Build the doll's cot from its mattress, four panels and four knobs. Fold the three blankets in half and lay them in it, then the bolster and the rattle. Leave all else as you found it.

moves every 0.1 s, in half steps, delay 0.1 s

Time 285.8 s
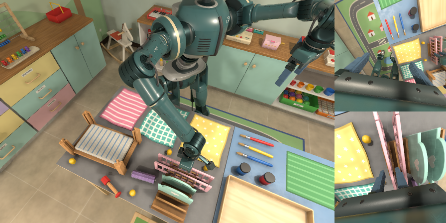C554 R524689313500600500459500409029e477586347 L612608368500600500416500446110e644573433

R500548500e573488490
R501528497e556486496
hold
hold
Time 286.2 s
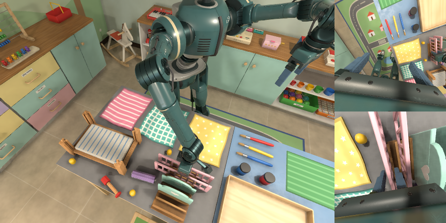C554 R524698313500600500459500409025e489586345 L613608368500600500416500446110e644573433

hold
R498500501500500500475
hold
hold
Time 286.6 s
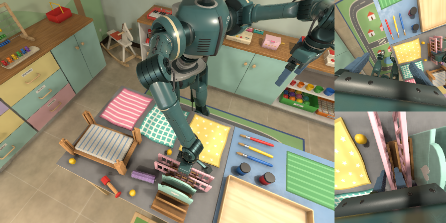C554 R524698313500600500459500409020e489585346 L612608368500600500416500446110e644573433

hold
hold
hold
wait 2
R500460500e473480509
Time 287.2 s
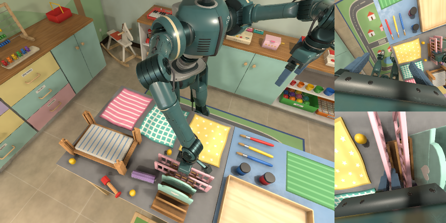C554 R524698313500600500459500409007e489585346 L612608368500600500416500446110e644573433

R500420500e458458519
R496400499
R484404503
R470408504
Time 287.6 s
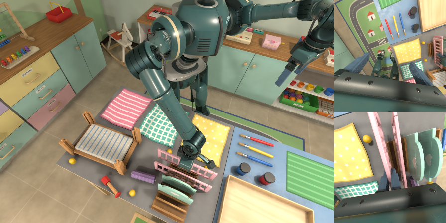C554 R523682313500600500459500409007e482578349 L612608368500600500416500446110e644573433

R456414507
R442426509
R429436509
R417454509501498502500
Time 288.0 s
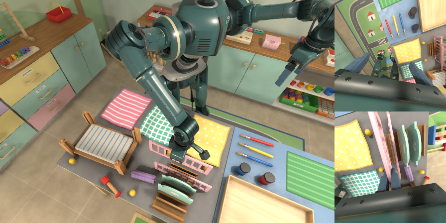C554 R512665315500600500459500409007e470569357 L612608368500600500416500446110e644573433

R408472508
R403484507503498501500
R403490506502496499500
R402492504
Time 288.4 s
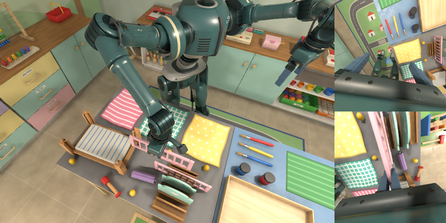C554 R493659316501600500461500408007e453569367 L612608368500600500416500446110e644573433

R400492504501498502500
R400492504
R400494504501498502500
R401496506501498502500
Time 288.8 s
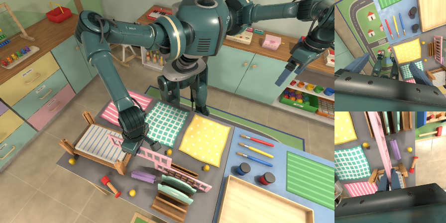C554 R473657317501600500462500407007e441572377 L612608368500600500416500446110e644573433

R399496507501498502500
R399496509501498502500
R403496512501498502500
R403500514
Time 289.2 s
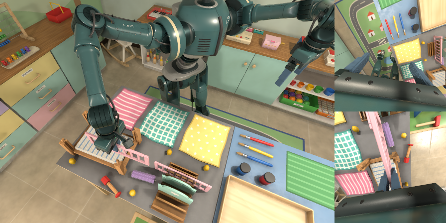C554 R451657318500600500464500407007e437571384 L612608368500600500416500446110e644573433

R402504516
R403510518500498500500
R405512519
R406516521
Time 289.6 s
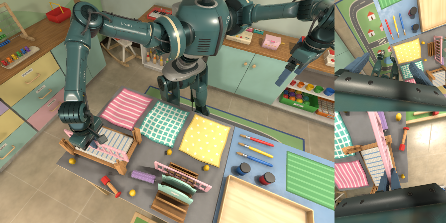C554 R431658322501600500465500406007e434572390 L612608368500600500416500446110e644573433

R414518521
R446512514
R480504505
hold
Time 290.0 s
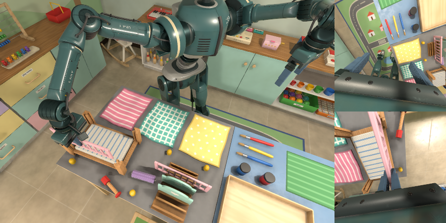C554 R416661325501600500465500406007e431575392 L612608368500600500416500446110e644573433

hold
hold
hold
R505508496
R508516493499500498500
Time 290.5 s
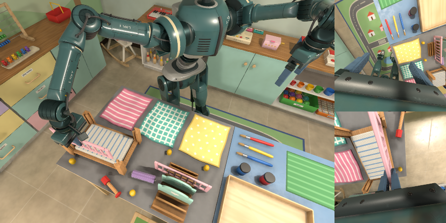C554 R416661325500600500465500406007e431575392 L612608368500600500416500446110e644573433

R507524496
R504524499
R502524499
R500522500
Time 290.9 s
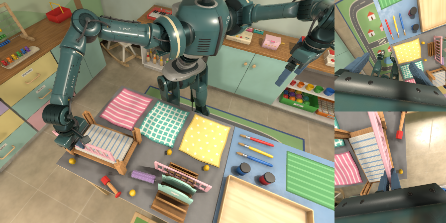C554 R418666324501600500465500406007e431577390 L612608368500600500416500446110e644573433

R500514500
hold
R500500500
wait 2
R499504498
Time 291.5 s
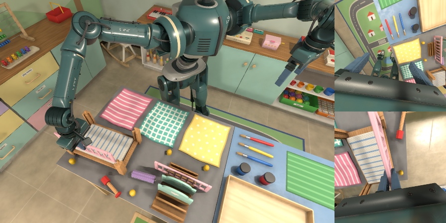C554 R418668324501600500465500406007e431578389 L612608368500600500416500446110e644573433

R501506497
R502508499
R500508500
R500510500
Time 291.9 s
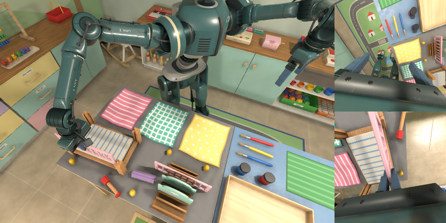C554 R418669324500600500465500406007e431579389 L613608368500600500416500446110e644573433

R498512501
R498514501
R496514501
hold
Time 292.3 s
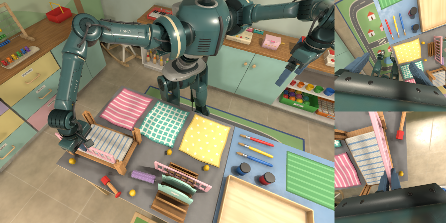C554 R418671324500600500465500406007e431580388 L613608368500600500416500446110e644573433

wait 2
R496502501
R498500501
R498498501500500500500
R500496500
R502498499
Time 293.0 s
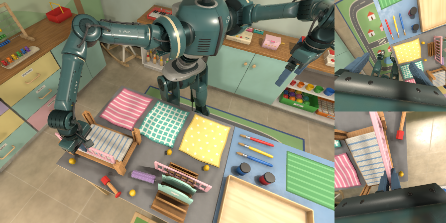C554 R418671324501600500465500406007e431580388 L612608368500600500416500446110e644573433

R504498499500502500500
R504500499
hold
hold
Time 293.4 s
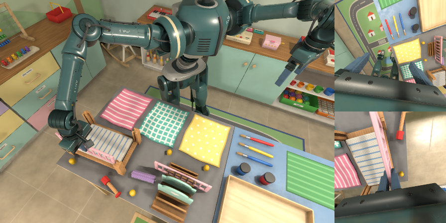C554 R419671323501600500464500407007e431580388 L612608368500600500416500446110e644573433

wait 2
R500502500499500498500
hold
R499504503499500498500
R499504503499500496500
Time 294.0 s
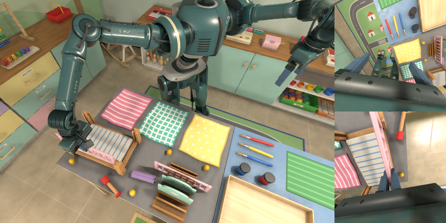C554 R419671323501600499464500407007e431580388 L612608368500600500416500446110e644573433

hold
hold
hold
R498502501499500498500
